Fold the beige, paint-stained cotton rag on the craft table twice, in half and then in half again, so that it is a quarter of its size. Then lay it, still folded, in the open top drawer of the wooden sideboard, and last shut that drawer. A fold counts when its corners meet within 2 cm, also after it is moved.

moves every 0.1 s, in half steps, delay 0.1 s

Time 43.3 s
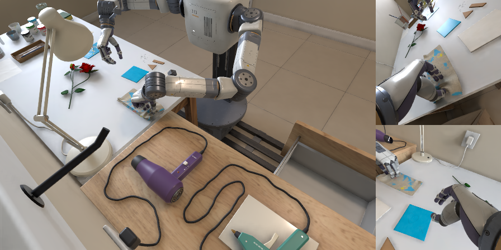C551 R402652479534591475441500419031t515524624i524569625m506570625r490540566l479539559e393633590 L444671413499600501577501436026t515478625i524438626m506436625r490460566l479461559e537645411

Lt500493500i500507500m500505500
Lt500492500i500507500m500505500
Lt501492499i500508499m500506500
Lt501492499i499508498m500506500
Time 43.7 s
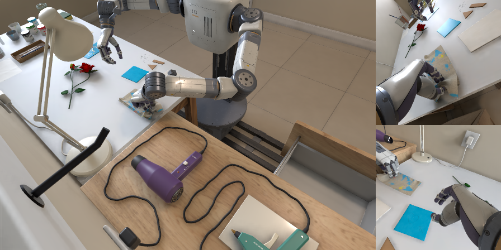C551 R402652479534591475441500419031t515524624i524569625m506570625r490540566l479539559e393633590 L444671413499600501577501436012t514471625i524446627m506442626r490460566l479461559e537645411

Lt501492499m500506499
Lt501498500m500506500
Lm500506500
Lm500505500
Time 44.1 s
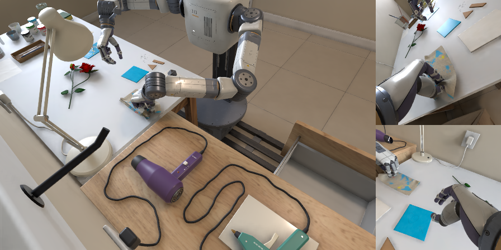C551 R402652479534591475441500419031t515524624i524569625m506570625r490540566l479539559e393633590 L444671413499600501577501436002t514467625i524452625m507449626r490460566l479461559e537645411

Lt501490498i499503499m499503498
Lt502482495i498506498m499505496r500500497l500500498
Lt503476491i497509496m499508494l501500497
Lt503477492r500500497
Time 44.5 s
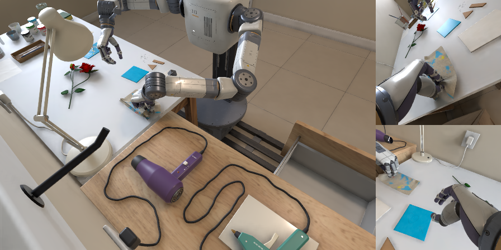C551 R402652479534591475441500419031t515524624i524569625m506570625r490540566l479539559e393633590 L444671413499600501577502436000t514466625i524452625m506451625r490460564l479461558e537645411

Lr500500497l501499498
Lr500500497l500500498
Li497510496m497509495r500500497l500500498
Lr500500497l500500498
